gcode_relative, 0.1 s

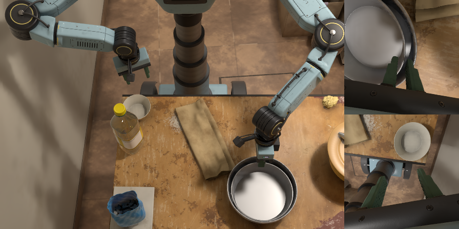R 268 -168 160, 0 5 -100, 34 -94 -5, 60. L 541 246 85, 20 0 -98, -98 0 -20, 16. Camera 1078 71 1468, -45 -8 -89, -4 100 -7

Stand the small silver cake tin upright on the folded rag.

T2 G91 G1 X0.7 Y0.0 Z-2.5
